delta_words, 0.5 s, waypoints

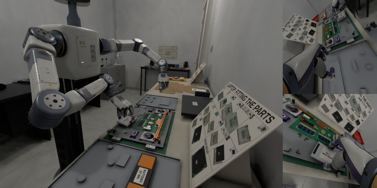R -74 351 665, 6 100 -2, 88 -6 -47, 59, tips 14 9 124, 23 81 125, 6 84 126, -10 42 56, -22 42 51. L 151 289 996, 0 100 0, 7 0 100, 34, tips 15 -13 109, 15 -80 110, 6 -44 75, -10 -40 66, -21 -39 60. Base. Camera 380, 1 30 95, 100 -3 0

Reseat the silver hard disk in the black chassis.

R right 7 up 1 away 8 tipaway 1 ccw 20 tipright 2 close 15t501518498i500492499m500489498r500500500l501499500 L right 0 close 1t500500500i500500499m500500500r500500500l500500501
